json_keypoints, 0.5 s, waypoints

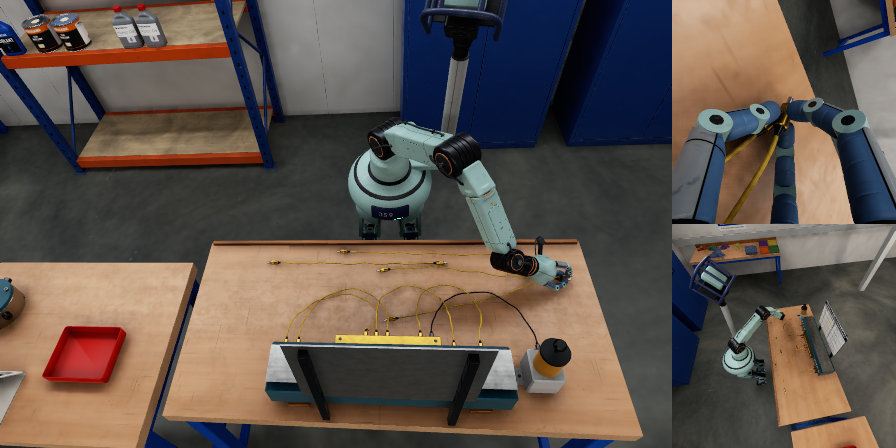R 405 542 24, -13 82 -56, 81 41 41, 9, tips 0 -12 146, 11 5 145, -12 8 146. Base. Camera 1204 -18 1310, -62 -11 -78, -6 99 -10
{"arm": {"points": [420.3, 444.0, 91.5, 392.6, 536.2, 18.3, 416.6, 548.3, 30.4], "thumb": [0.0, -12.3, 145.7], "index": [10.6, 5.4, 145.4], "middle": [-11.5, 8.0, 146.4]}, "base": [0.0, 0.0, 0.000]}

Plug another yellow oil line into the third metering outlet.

{"arm": {"points": [413.8, 455.7, 144.9, 388.0, 556.8, 84.7, 404.4, 564.2, 93.4], "thumb": [0.0, -11.3, 145.4], "index": [4.3, 3.3, 143.3], "middle": [-8.7, 6.9, 145.5]}}
